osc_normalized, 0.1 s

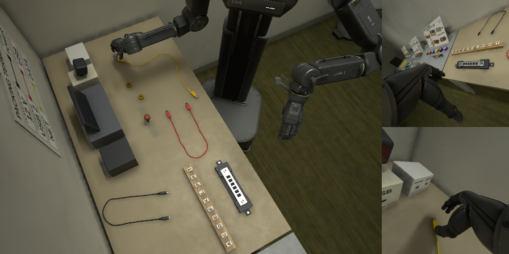R 160 -576 85, 2 -22 -98, -66 -74 15, 37, tips 12 14 104, 20 64 105, 5 64 105, -8 33 55, -17 33 50. L 445 189 253, 0 0 -100, -100 0 0, 81, tips 13 10 103, 18 -89 104, 3 -89 105, -11 -90 102, -24 -88 86. Base. Camera 959 -38 1198, -41 -9 -91, -23 97 1

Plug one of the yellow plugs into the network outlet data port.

[-0.007, 0.002, -0.007, 0.006, -0.013, -0.086, 0.06, 0.000, 0.000, 0.000, 0.000, 0.000, 0.000, 0.000, 0.000, 0.000, 0.000, 0.000, 0.000, 0.000, 0.000, 0.000, 0.000, 0.000, 0.000, 0.000, 0.000, 0.000, -1.00, 0.000, 0.000, 0.000, 0.000, 0.000, 0.000, 0.000, 0.000, 0.000, 0.000, 0.000, 0.000, 0.000, 0.000, 0.000, 0.000, 0.000, 0.000]
